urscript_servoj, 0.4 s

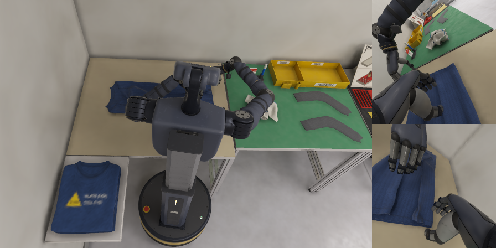R joints 69 32 -75 69 102 -63 -55, 609 -120 82, 0 0 -100, 15 99 0, 49, tips 15 15 124, 21 79 125, 4 79 125, -12 79 122, -28 82 110. L joints 32 17 -43 115 43 -86 -4, 438 -13 96, 0 1 -100, -45 89 1, 49, tips 15 -15 124, 21 -79 125, 4 -79 125, -13 -79 122, -28 -81 109. Torso joints 720. Base. Camera -618 9 1338, 57 0 -82, 12 -99 9
servoj([1.2018, 0.5642, -1.3055, 1.1981, 1.7753, -1.0943, -0.9566]) # right
rq_move(125) # right
set_thumb([0.015, 0.015, 0.124]) # right
set_index([0.021, 0.079, 0.125]) # right
set_middle([0.004, 0.079, 0.125]) # right
set_ring([-0.012, 0.079, 0.122]) # right
set_little([-0.028, 0.082, 0.110]) # right
servoj([0.5623, 0.2921, -0.7537, 2.0042, 0.7528, -1.5086, -0.0743]) # left
rq_move(125) # left
set_thumb([0.015, -0.015, 0.124]) # left
set_index([0.021, -0.079, 0.125]) # left
set_middle([0.004, -0.079, 0.125]) # left
set_ring([-0.013, -0.079, 0.122]) # left
set_little([-0.028, -0.081, 0.109]) # left
set_torso([0.720])
set_base([0.000, 0.000, 0.0000])

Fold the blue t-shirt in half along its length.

servoj([1.2132, 0.4793, -1.2877, 1.0554, 1.8314, -1.2116, -1.1717]) # right
rq_move(124) # right
set_ring([-0.012, 0.080, 0.122]) # right
set_little([-0.028, 0.081, 0.110]) # right
servoj([0.6738, 0.1736, -0.8930, 1.8176, 0.8140, -1.4216, -0.1669]) # left
set_index([0.021, -0.078, 0.125]) # left
set_middle([0.004, -0.078, 0.125]) # left
set_base([0.000, 0.000, -0.0004])
